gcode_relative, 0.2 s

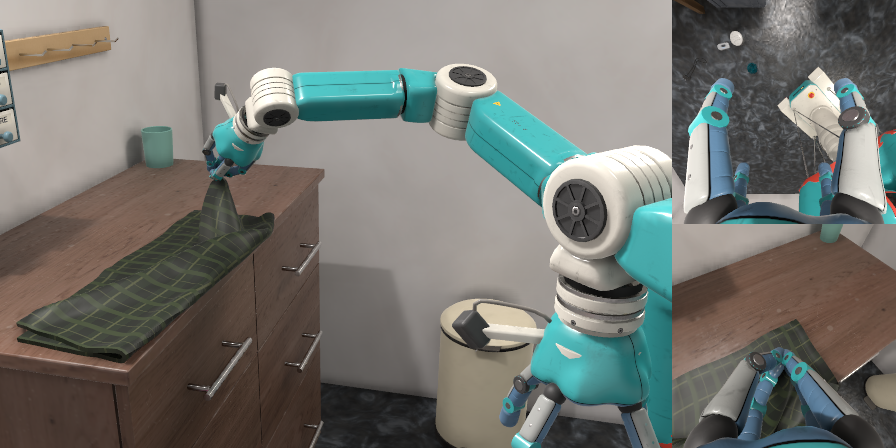R 382 -848 920, 18 -73 -66, -79 29 -54, 0, tips 0 -6 125, 1 0 126, 0 8 122, -8 0 122. L 418 -27 887, 0 0 -100, 0 -100 0, 126, tips 0 73 123, 73 0 123, 0 -73 123, -73 0 123. Camera 807 260 1249, -48 -80 -35, -86 51 0

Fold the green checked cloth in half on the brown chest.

T1 G91 G1 X-6.0 Y-19.5 Z-4.5 A-1.0 B-0.8 C-3.8 S0.0
